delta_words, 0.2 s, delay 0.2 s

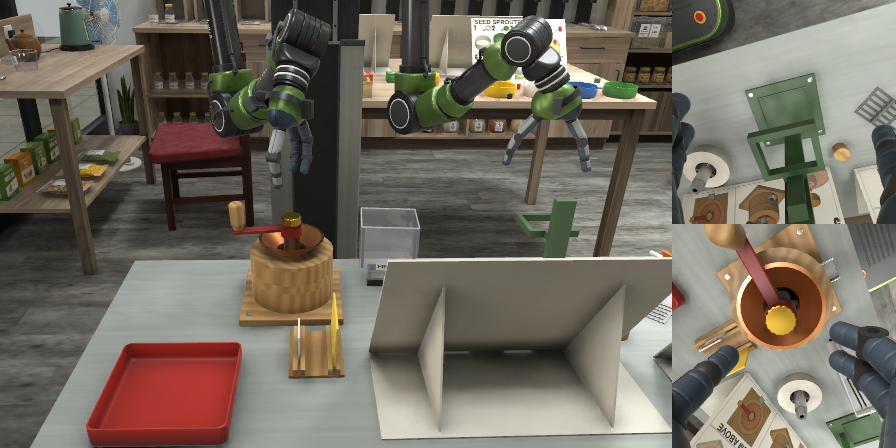R -78 354 963, 0 100 0, 36 0 93, 66, tips 0 -42 145, 12 41 146, -12 41 146. L 423 366 1081, 0 100 0, 95 0 -30, 126, tips 0 75 145, 12 -74 147, -12 -74 147. Base. Camera 1356, 1 43 90, 100 -1 0

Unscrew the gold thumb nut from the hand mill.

R right 2 down 34 near 4 cw 9 close 16t500513499i500490500m500490500 L down 1 B500500500
